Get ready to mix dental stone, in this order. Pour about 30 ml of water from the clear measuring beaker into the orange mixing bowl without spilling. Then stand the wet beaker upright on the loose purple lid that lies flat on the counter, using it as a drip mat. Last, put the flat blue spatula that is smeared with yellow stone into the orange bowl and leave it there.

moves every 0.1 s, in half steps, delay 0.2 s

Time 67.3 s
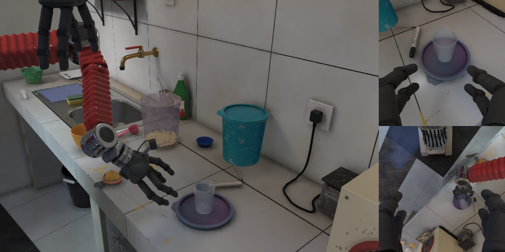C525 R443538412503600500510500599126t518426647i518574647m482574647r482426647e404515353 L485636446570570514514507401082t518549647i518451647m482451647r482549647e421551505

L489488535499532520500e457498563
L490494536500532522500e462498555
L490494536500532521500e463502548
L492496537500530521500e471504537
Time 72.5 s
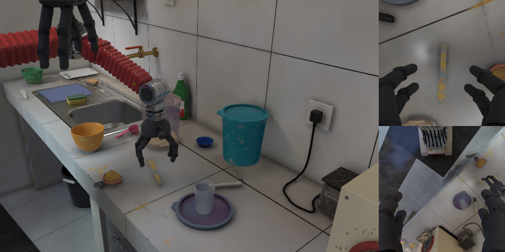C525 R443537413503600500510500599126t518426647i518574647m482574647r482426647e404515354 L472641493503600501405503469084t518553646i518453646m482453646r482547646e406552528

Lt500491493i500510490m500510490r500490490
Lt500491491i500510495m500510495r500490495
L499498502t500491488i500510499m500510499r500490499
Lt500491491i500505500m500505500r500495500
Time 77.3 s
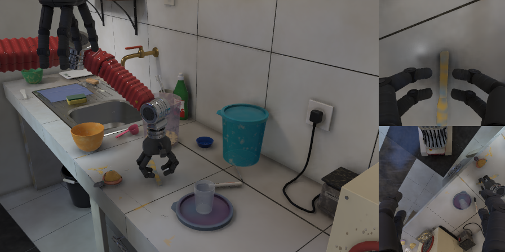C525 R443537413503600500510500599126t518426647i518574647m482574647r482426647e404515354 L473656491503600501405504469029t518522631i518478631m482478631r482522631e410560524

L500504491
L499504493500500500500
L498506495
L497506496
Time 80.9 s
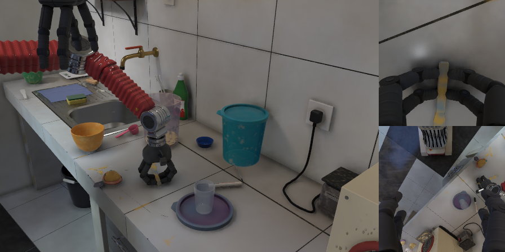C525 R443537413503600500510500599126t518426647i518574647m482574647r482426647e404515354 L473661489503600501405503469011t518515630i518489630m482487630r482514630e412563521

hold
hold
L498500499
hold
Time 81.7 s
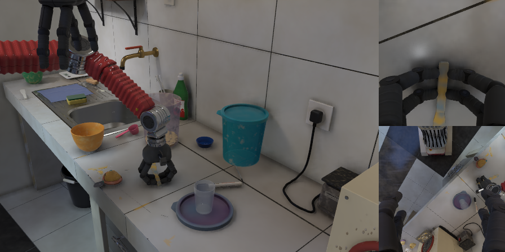C525 R443537413503600500510500599126t518426647i518574647m482574647r482426647e404515354 L473661489503600501405503469011t518515630i518489630m482487630r482514630e412563521

L498498499
hold
hold
L500492500
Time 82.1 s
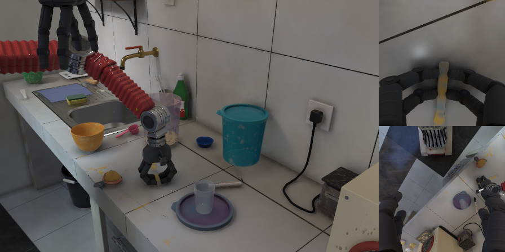C525 R443537413503600500510500599126t518426647i518574647m482574647r482426647e404515353 L473661489503600501405503469011t518515630i518489630m482487630r482513630e412563521

L500486500
L501480498
L498476499
L498476499
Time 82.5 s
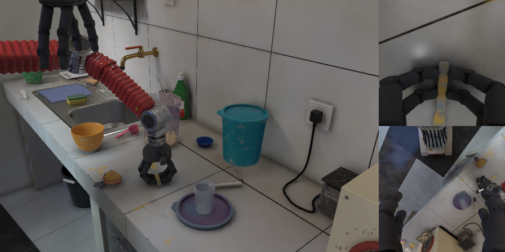C525 R443537413503600500510500599126t518426647i518574647m482574647r482426647e404515354 L473660489503600501405503469011t518515630i518489630m482487630r482514631e411562521

L499478502
L500478500
L500476500
L499474497
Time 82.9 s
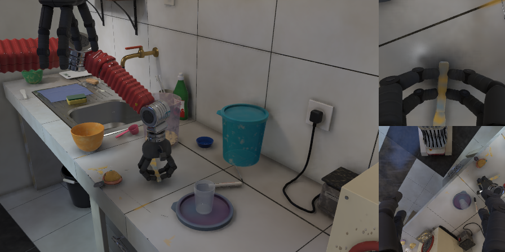C525 R443537413503600500510500599126t518426647i518574647m482574647r482426647e404515354 L473656488503600501405503469011t518515630i518489630m482487630r482514631e411560523

L500472500
L497472501
L497476501
L496480498
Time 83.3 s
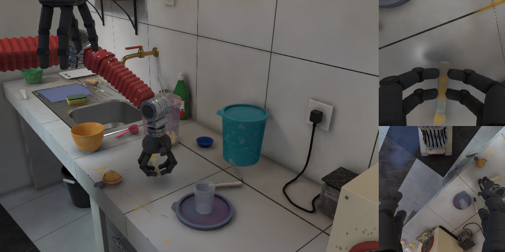C525 R443537413503600500510500599126t518426647i518574647m482574647r482426647e404515354 L473652488503600501405503469011t518515630i518489630m482487630r482514631e410558524

L498482499
hold
Lr500493496
hold
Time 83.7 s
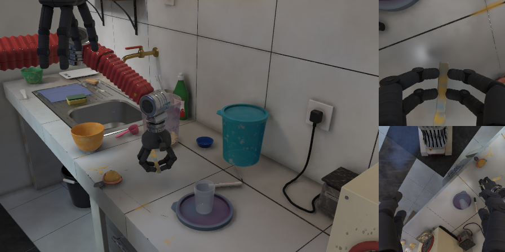C525 R443537413503600500510500599126t518426647i518574647m482574647r482426647e404515354 L473648488503600501405503469011t518515630i518489630m482487630r482514631e409556525

hold
L497494501
L496490503498498499500
L494486503496496498500
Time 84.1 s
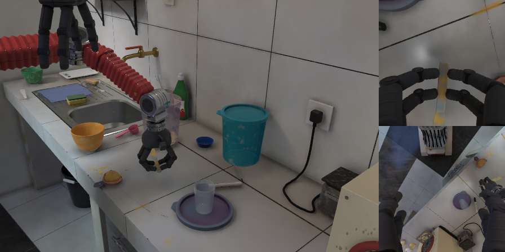C525 R443537413503600500510500599126t518426647i518574647m482574647r482426647e404515354 L473648488503600501405503469011t518515630i518489630m482487630r482513630e409556525

L491482504494494499500
L490474506494492499500
L488470510492490498500
L485464510491488495500
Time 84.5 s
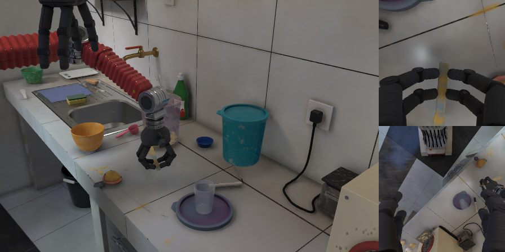C525 R443537413503600500510500599126t518426647i518574647m482574647r482426647e404515354 L472645489504600499406503466011t518515630i518489630m482487630r482513630e407556527

L483460511489488494500
L477456513488486496500
L475454516487486495500
L474458520487486495500e451488542
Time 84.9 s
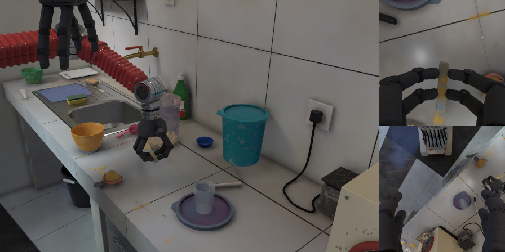C525 R443537413503600500510500599126t518426647i518574647m482574647r482426647e404515354 L470639491507600493409504459011t518515630i518489630m482487630r482513630e402553533

L473458522488484493500
L471462521488484493500
L472464519488484493500
L473462522488484493500
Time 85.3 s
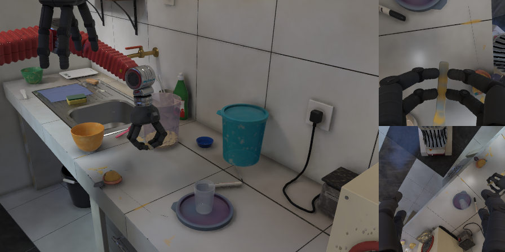C525 R443537413503600500510500599126t518426647i518574647m482574647r482426647e404515353 L465630494512598485414503449011t518515630i518489630m482487630r482513630e391551541

L473460522489484492500
L469462524489484492500
L470462527488484489500
L470462532488482489500
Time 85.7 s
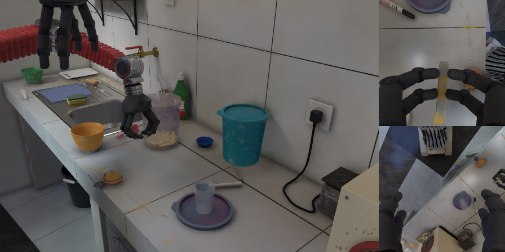C525 R443537413503600500510500599126t518426647i518574647m482574647r482426647e404515353 L460623498520596479421503439011t518515630i518489630m482487630r482513630e379552548

L470462532489482490500
L468462531489482490500
L466464530489482490500
L466468534489480490500
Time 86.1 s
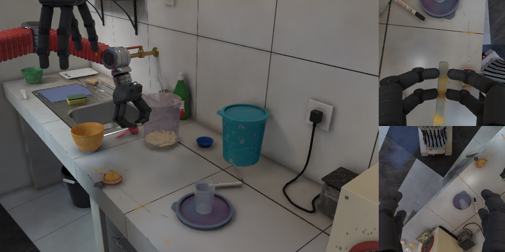C525 R443537413503600500510500599126t518426647i518574647m482574647r482426647e404515353 L455615504530592474429503430011t518515630i518489630m482487630r482513630e365555554

L467468537490482488500e426534508
L463470535490482488500
L461474531490484488500
L462478534490486488500
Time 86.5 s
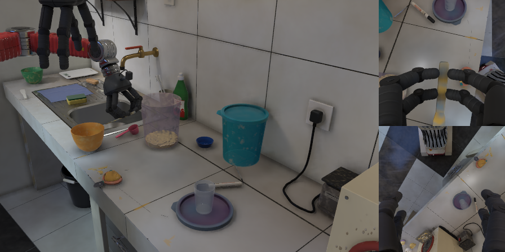C525 R443537413503600500510500599126t518426647i518574647m482574647r482426647e404515353 L448609511541587472439503421011t518515630i518489630m482487630r482513630e349561557

L461482536490488488500
L463484537492492489500
L461486536494494490500
L461488531494496490500e442532485
